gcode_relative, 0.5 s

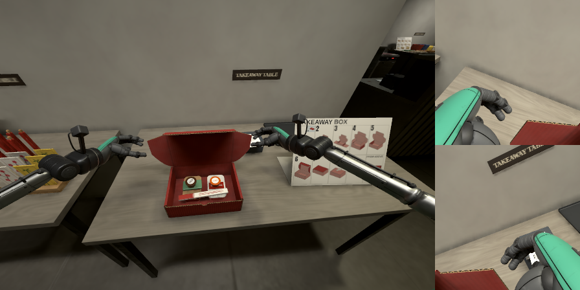R 592 -201 994, 31 81 -50, 94 -35 0, 41, tips 15 19 124, 24 75 125, 6 75 125, -10 40 66, -21 39 60. L 577 237 994, 34 -80 -50, -92 -39 0, 63, tips 15 -7 125, 23 -87 126, 6 -83 125, -10 -40 66, -21 -39 59. Base. Head -5 35. Camera 119 -8 1364, 77 -7 -63, -9 -100 1

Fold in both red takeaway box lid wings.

T1 G91 G1 X5.5 Y23.4 Z-9.8 A0.0 B0.0 C0.0 S32.7
T1 M100 (thumb) 0.2 -1.5 0.2
T1 M100 (index) 0.0 -1.8 0.0
T1 M100 (middle) 0.0 -1.3 0.0
T1 M100 (ring) 0.0 0.0 1.7
T2 G91 G1 X12.7 Y-31.8 Z-10.4 A0.0 B0.5 C-0.1 S38.3
T2 M100 (thumb) 0.0 -8.1 0.6
T2 M100 (index) 0.0 10.5 0.0
T2 M100 (middle) 0.0 6.8 0.1
